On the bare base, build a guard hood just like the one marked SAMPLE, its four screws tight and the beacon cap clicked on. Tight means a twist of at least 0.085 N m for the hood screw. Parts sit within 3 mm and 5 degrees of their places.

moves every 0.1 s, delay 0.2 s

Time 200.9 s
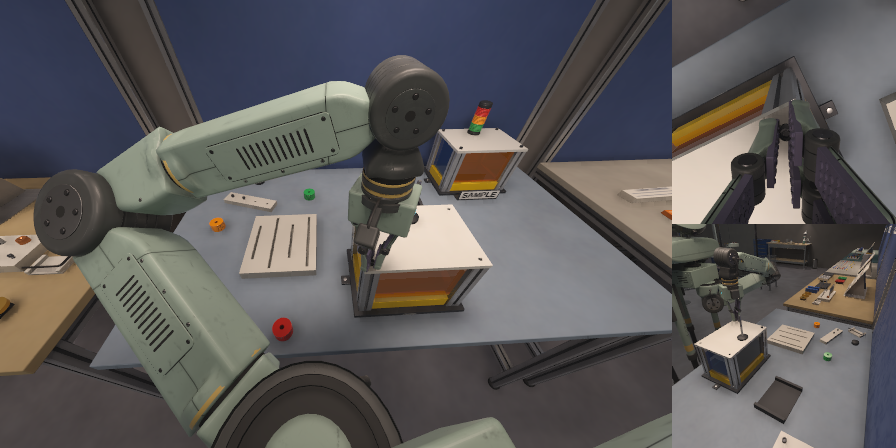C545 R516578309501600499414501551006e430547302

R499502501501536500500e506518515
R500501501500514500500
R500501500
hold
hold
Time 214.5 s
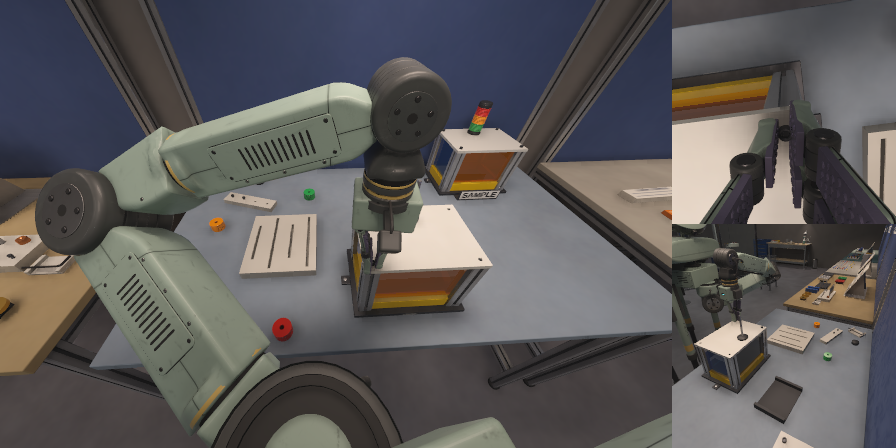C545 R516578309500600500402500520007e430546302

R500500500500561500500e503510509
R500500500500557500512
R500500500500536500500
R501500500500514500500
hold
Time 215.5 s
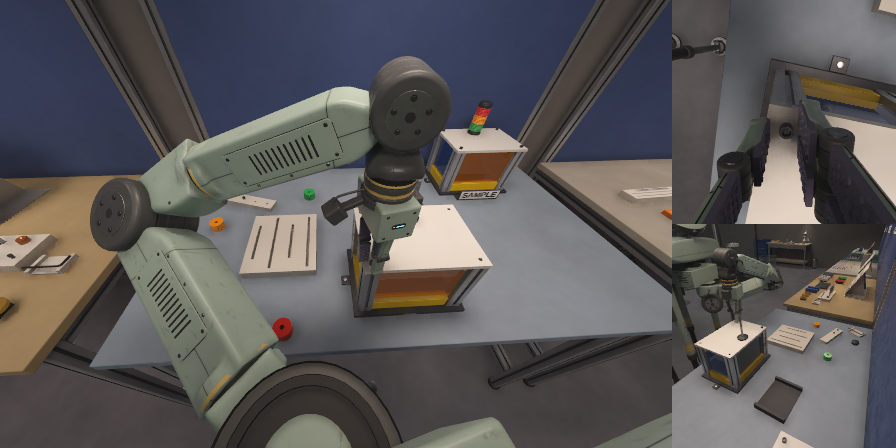C545 R516578309500600500474500597019e433554309

R500501501500439499500
R500501501500439499500e496476475
R500501501500439500500e499490490
R500501501500439500500e500498498
R500501501500439500500e499499498
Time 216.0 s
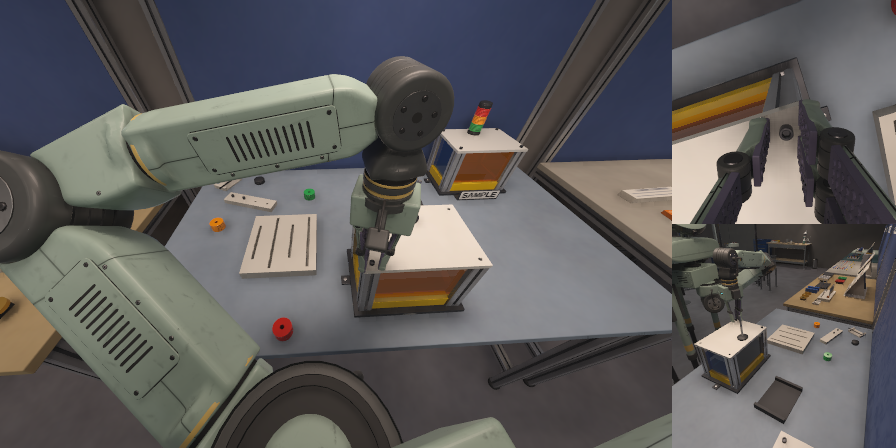C545 R516578309500600500401500516019e429536293

R500501501500439499500e499500499
R500501500500440499500e499503502
R500501500500439500500e499501500
R500502500500438500500e500501500
R500501500500440500500e499504503
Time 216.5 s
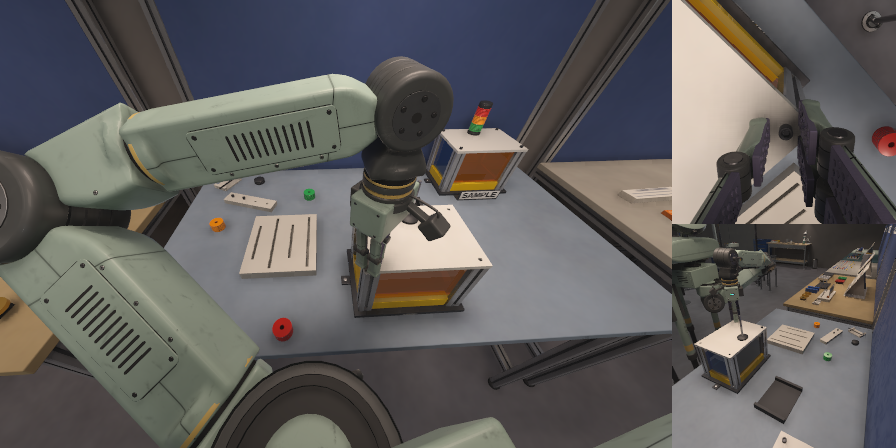C545 R516578310500600500443500418020e429535292

R500501500500439499500e499502501
R500501500500439500500e499501500
R499501500500439500500e499498497
R500501500500440500500e499500499
R500501500500439500500e500498498
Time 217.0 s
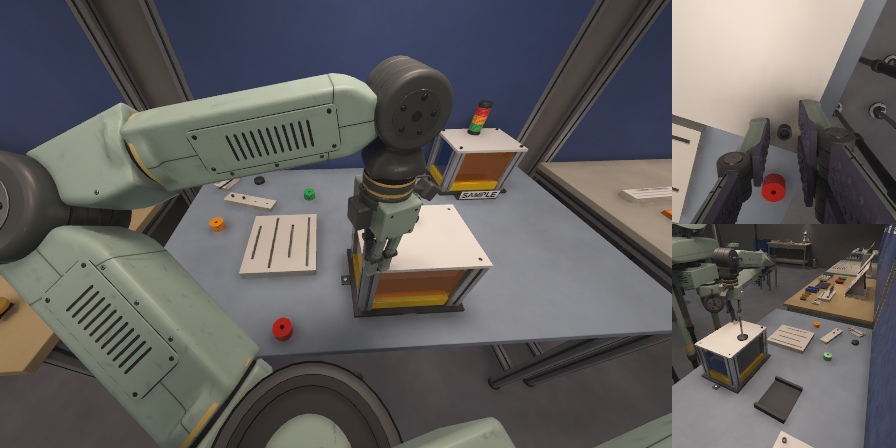C545 R515578310500600500548500413020e429535292

R500501499500439500500e500500499
R500501499500438500500e500502502
R500501500500439500500e500501501
R500501500500440500500e500500500
R500501499500439500500e500501501
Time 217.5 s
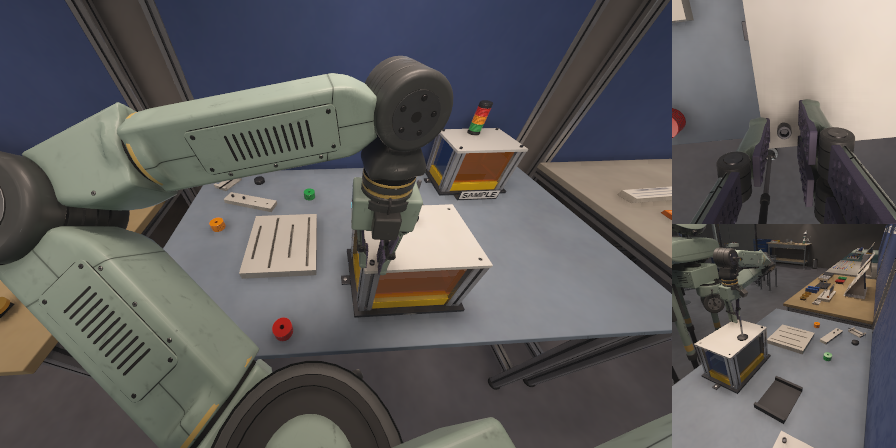C545 R515578309500600500600500495019e429535292

R500501499500438500500e500500500
R500501500500439500500e501489489
R501501500500442500500e501481481
R501501500500464500500
R500501500500486500500e500496496
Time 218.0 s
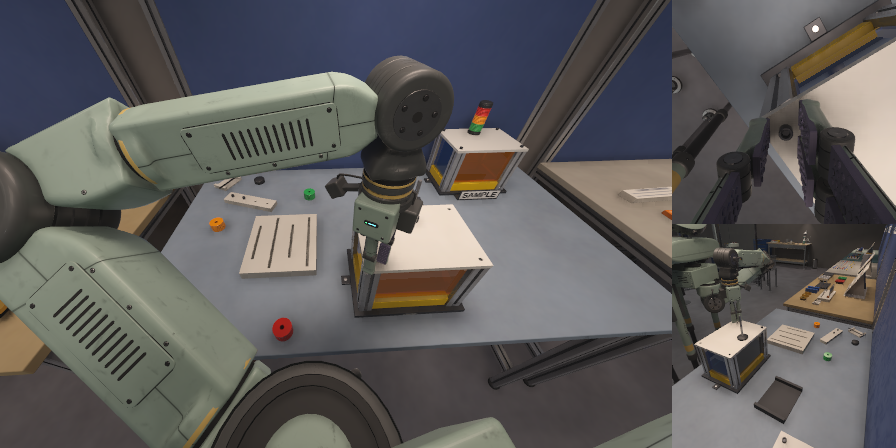C545 R515578309500600500539500592019e429533290

hold
hold
R500501500500500500488
hold
R499501500
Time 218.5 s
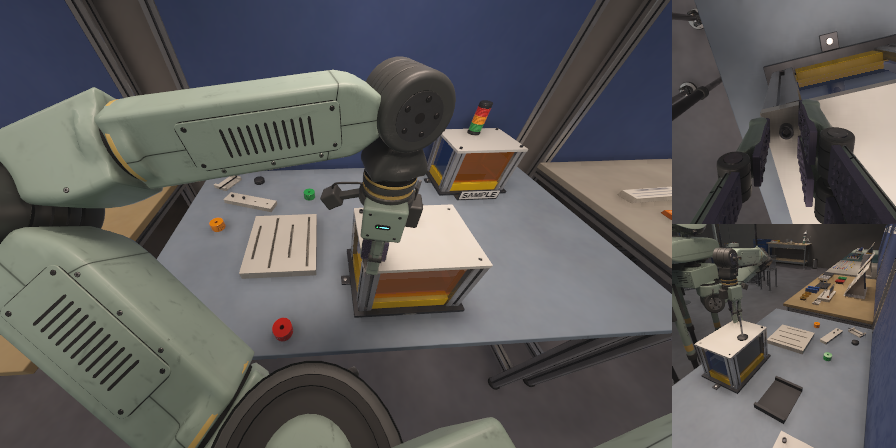C545 R515578309500600500518500598020e429530287

hold
hold
hold
R500500500500505500500
R500500500500526500497
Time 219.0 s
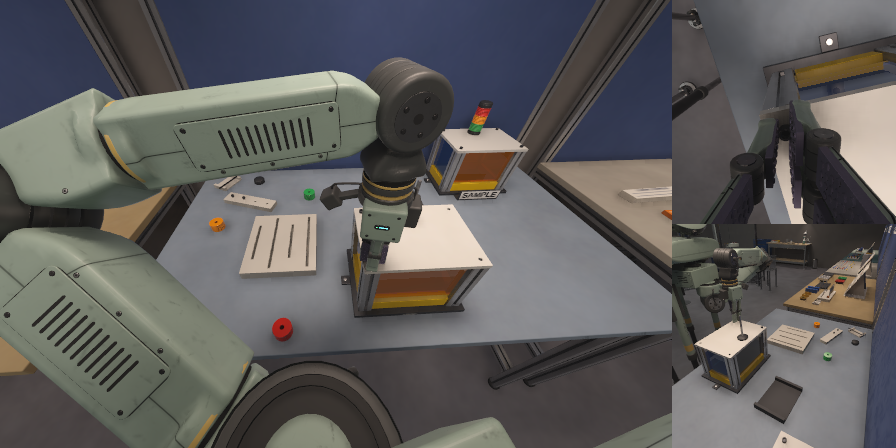C545 R515578309500600500518500598007e429530286

R499500500500548500500e500532531
R499500500500558500500
R499500501500559500500e505532530
R500500501500560500500e505519518
R500500501500561500500e502506506
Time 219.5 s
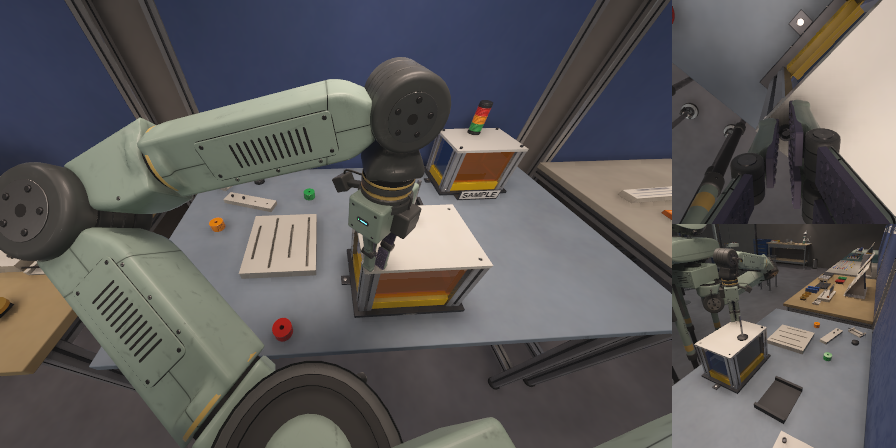C545 R515578309500600500576500564006e429541297

R500500501500560500500e501502502
R500500500500561500500e501499500
R501500500500561500500e500497498
R501500500500562500500e501498499
R501500500500561500500e500500500
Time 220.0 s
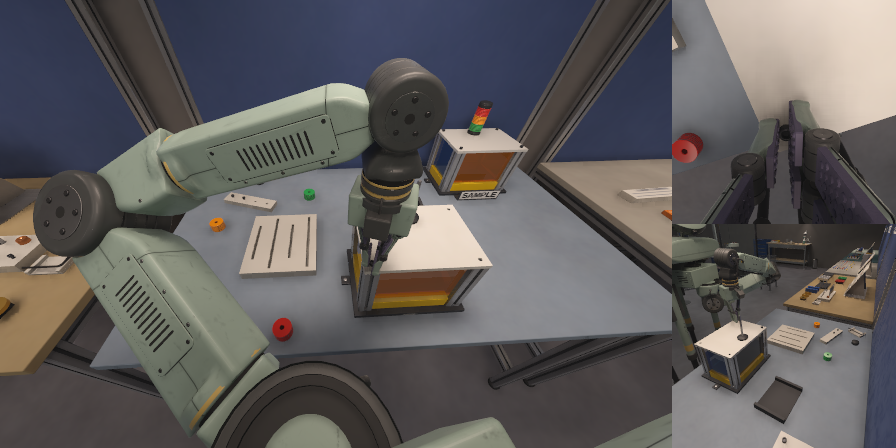C545 R515579310500600500596500471006e430546302

R501500500500562500500e501501502
R501500500500561500500e500499500
R501500500500560500500e500501501
R500500500500561500500e500501500
R500500500500561500500e500502501
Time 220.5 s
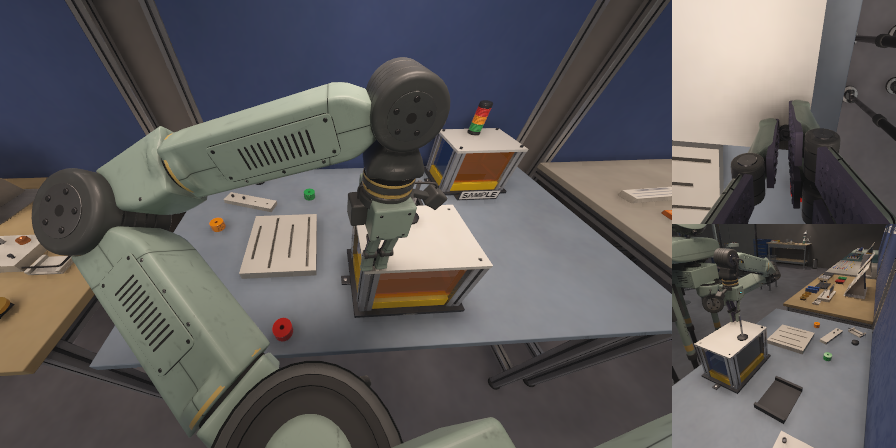C545 R515578310500600500503500400006e430546302

R500500500500562500500e500500500
R500500500500562500500e499498499
R500500500500562500500e499499499
R500500499500562500500e499499499
R499500499500560500500e500502501
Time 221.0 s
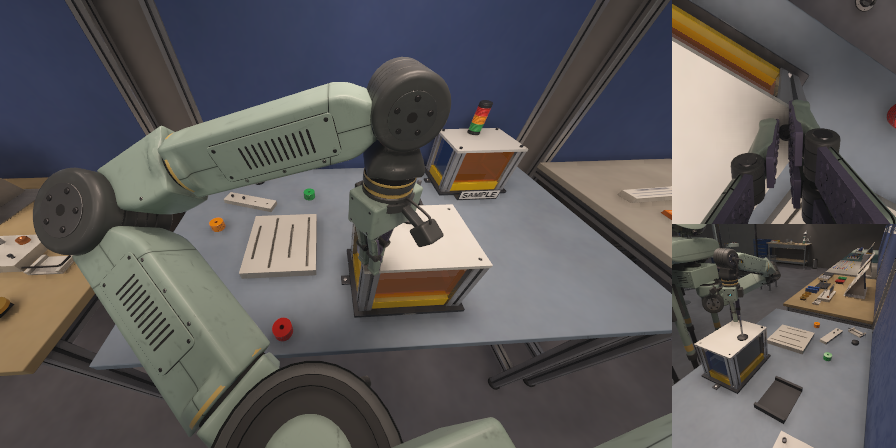C545 R516578310500600500411500454006e430546302

R499500499500561500500e498502500
R499500499500561500500e500502501
R499500499500561500500e500504503
R499500499500560500500e503513511
R499500500500558500513e508524520
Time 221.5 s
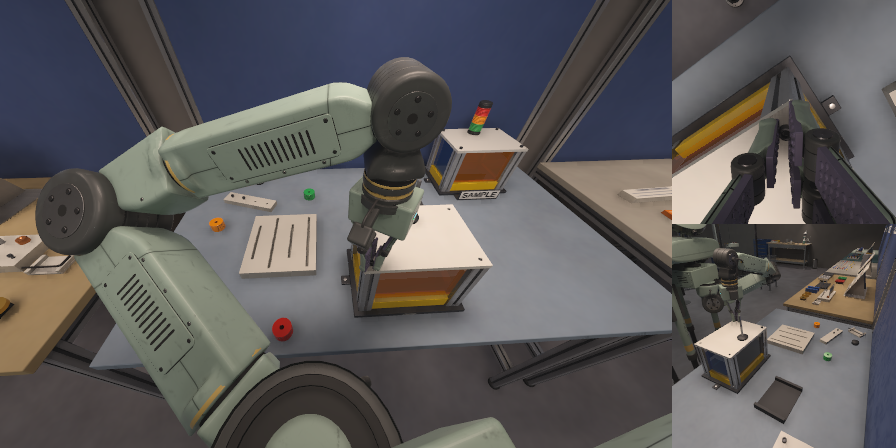C545 R516578309500600500420500559006e430546302

R499500500500537500500
R499500500500514500500
hold
hold
R501501500
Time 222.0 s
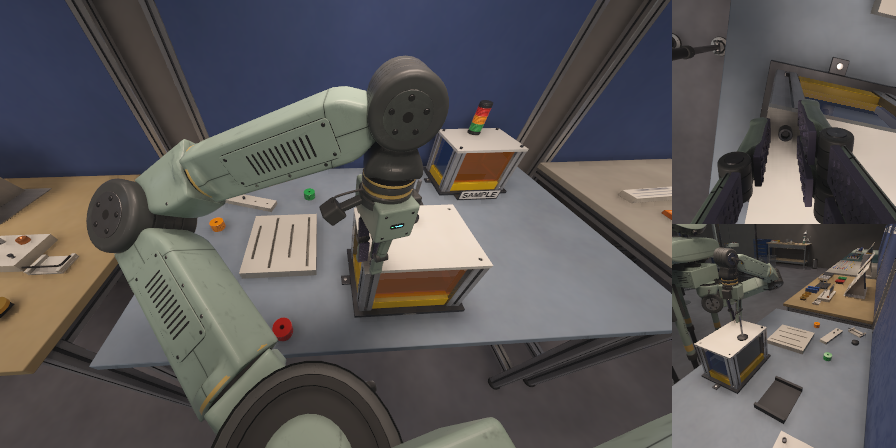C545 R515578309500600500473500596019e433554308

hold
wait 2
R501501500500476500500
R501501501500451500500e488468472
R501501501500441500500
R501501502500441499500e493462464
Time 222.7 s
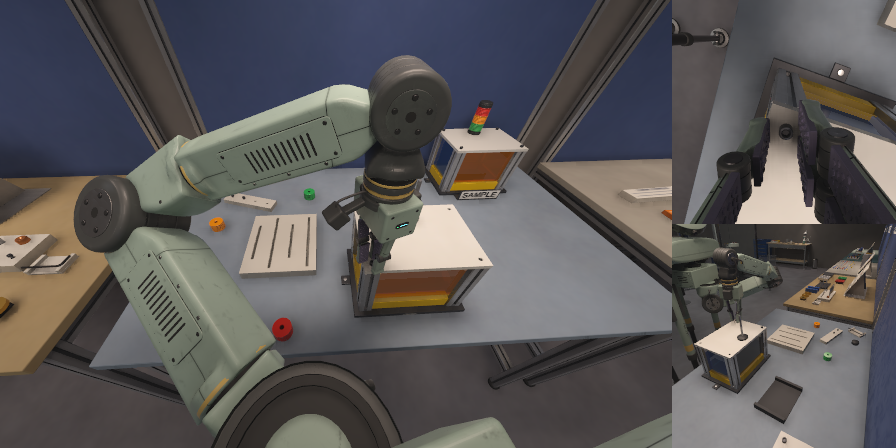C545 R516578309500600500452500588019e432551307

R500502503500441499500e496473473
R499502502500440500500e498489488
R499502502500442500500e499499497
R499502501500441500500e499502500
R499502500500442500500e498502500
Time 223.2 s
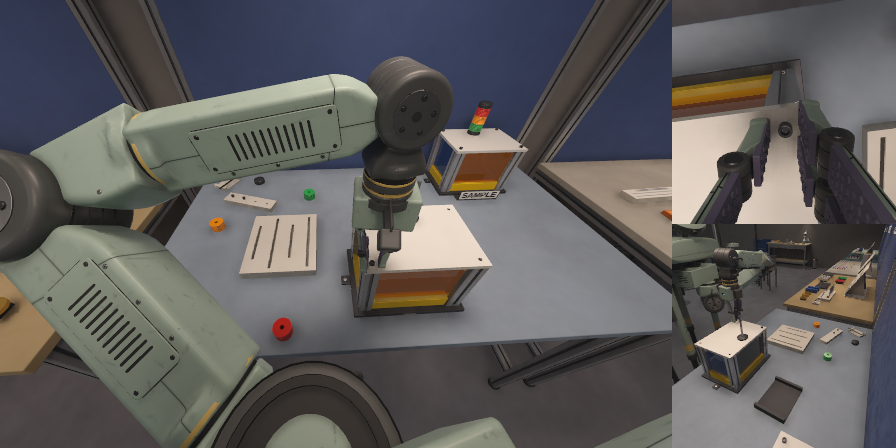C545 R516578310500600500400500498019e429536293

R499502499500441500500e498503500
R498502499500441500500e498501498
R498502499500441500500e498499496
R499502499500442500500e498500498
R499502498500440500500e499500498
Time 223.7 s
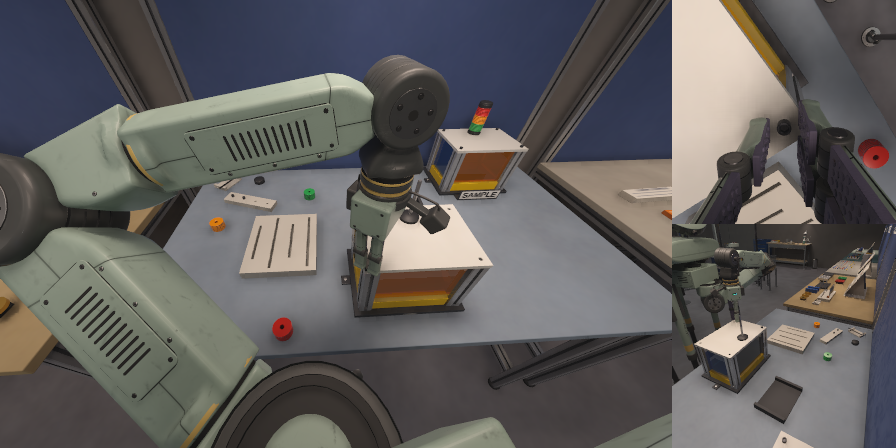C545 R515578310500600500446500416019e428536292

R500502498500440500500e499501500
R499502497500441500500e499500498
R500502498500441500500e499501500
R501502499500441500500e501501502
R503502499500441500500e502499502
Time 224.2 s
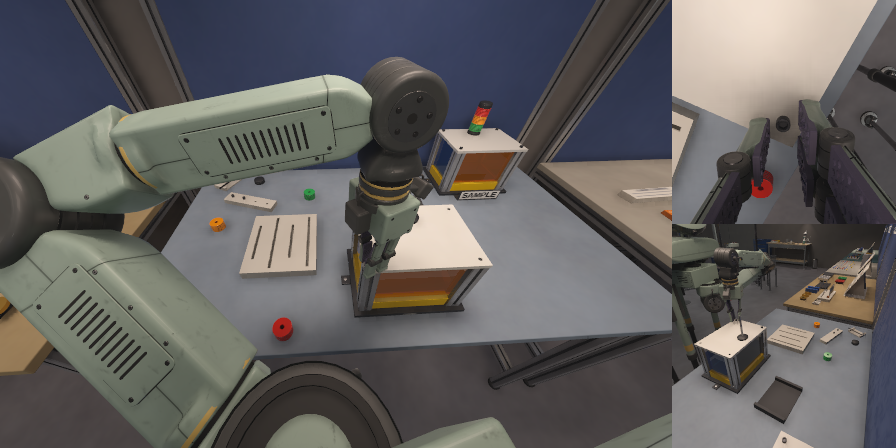C545 R514578309500600500558500419019e428536291

R503502498500444500500e502502504
R502502499500465500500e501504505
R501502501500486500500
hold
R500502501
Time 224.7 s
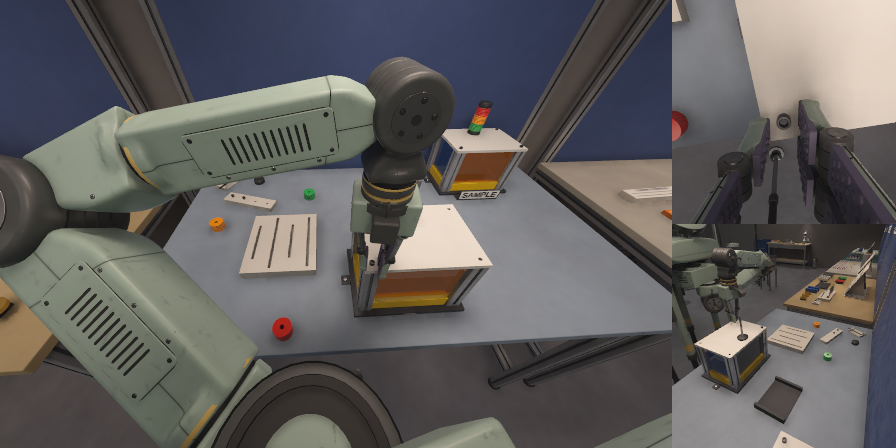C545 R515578308500600500600500490019e428536292

R500502501500501500481
hold
R499502501
hold
hold
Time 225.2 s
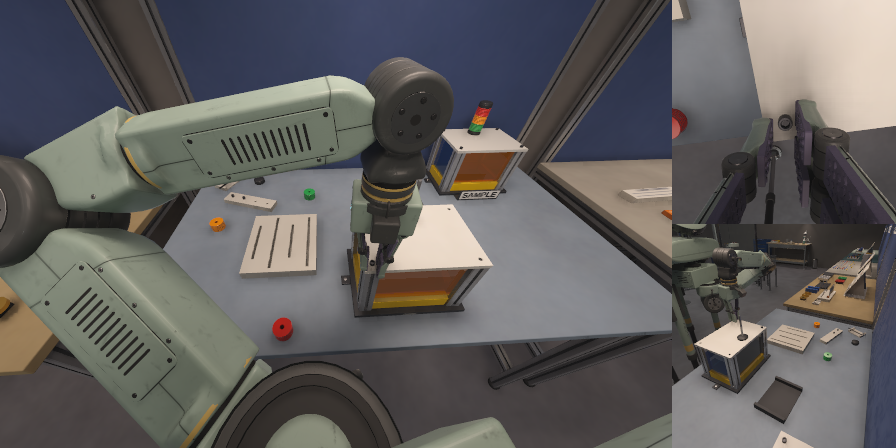C545 R515578308500600500600500491011e428536292

hold
R499501501500504500500
R498501501500524500500
R497501501500546500500
R497501502500558500500e502526522
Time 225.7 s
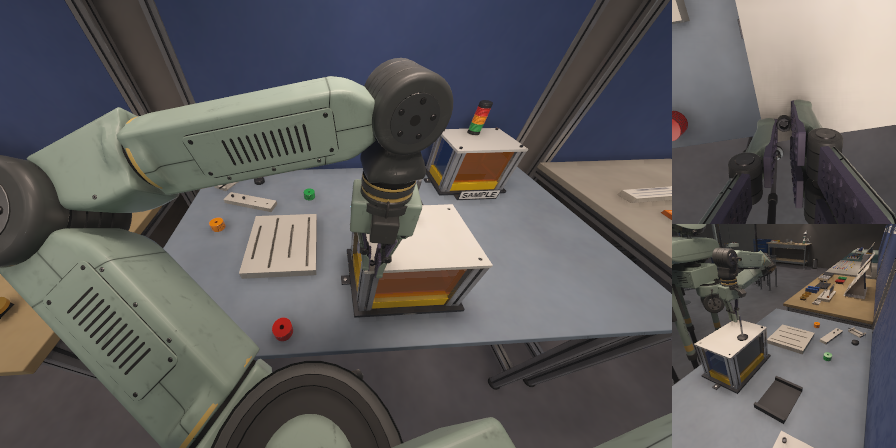C545 R515578308500600500599500486009e428537292

R497501503500561500500e501513510
R498501503501561500500e499504501
R498501504501560500500e499503500
R499501504500559500500e500501500
R500501504500560501500e500500501
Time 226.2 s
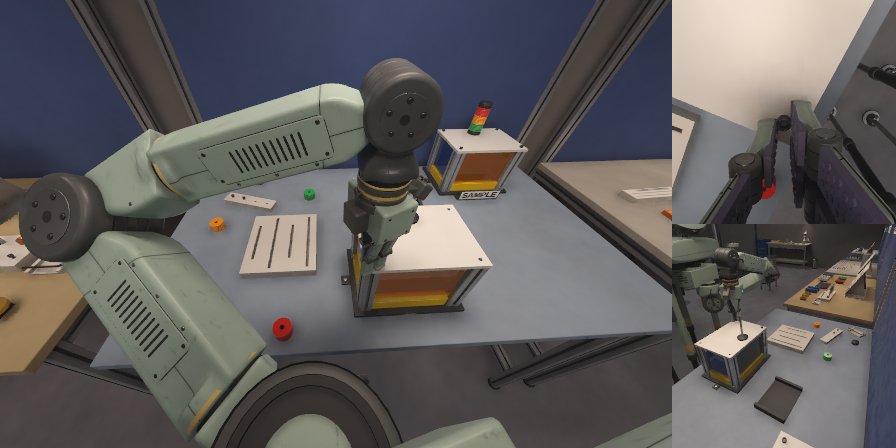C545 R514578309500600500538500408009e428546300

R500501504501560500500e501499500
R501501503501559500500e501500501
R502501503500561500500e502501503
R503501503500560500500e503500503
R503501502500560500500e502498502
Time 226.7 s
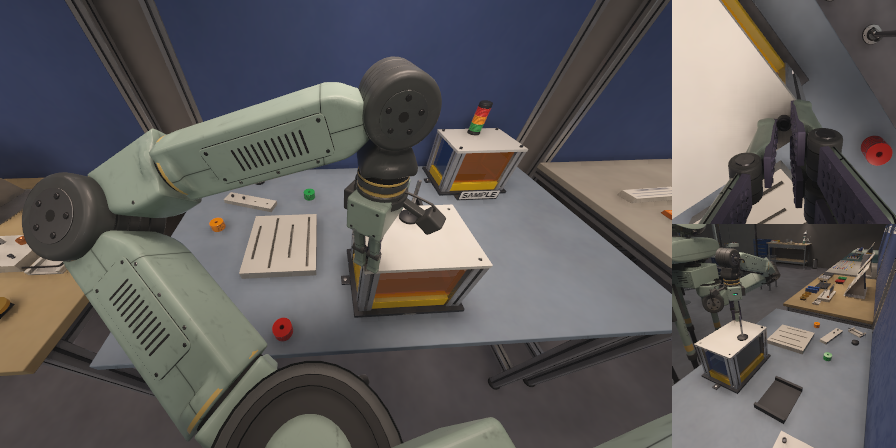C545 R514578311500600500436500423009e429546300

R503501501501560500500e502499502
R503501501501559500500e502500503
R503501500500560500500e503502504
R503501499500561500500e502498501
R502501498500556500514e503505506
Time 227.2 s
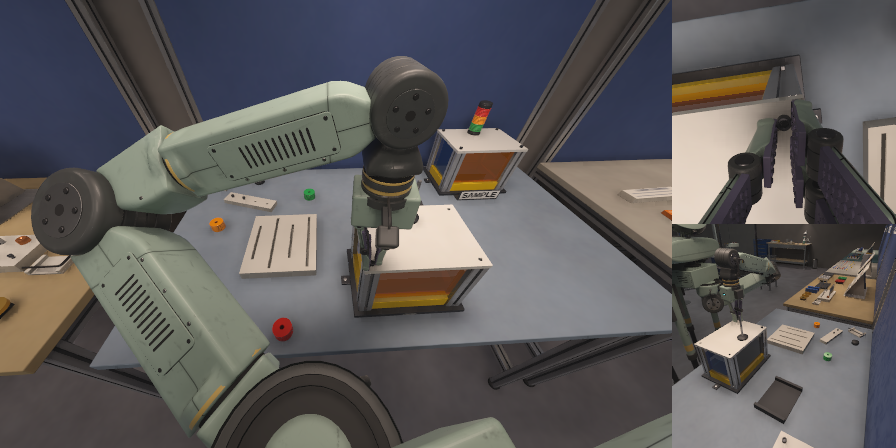C545 R516578311500600500402500521009e430546302

R501501498500536500510
hold
hold
R500501501500500500500
hold
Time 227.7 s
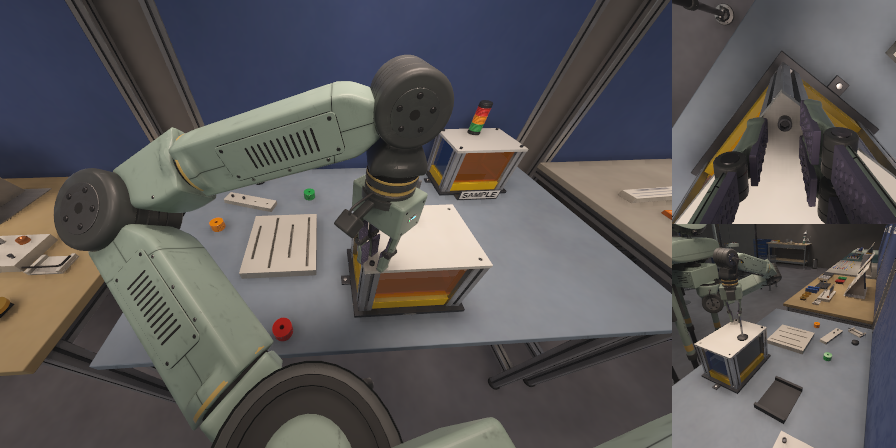C545 R517578310500600500434500575023e432548304

hold
R500501500
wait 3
R492492508500494500503
R483485518500487500500e490491483
R470486530500478500500e481483466
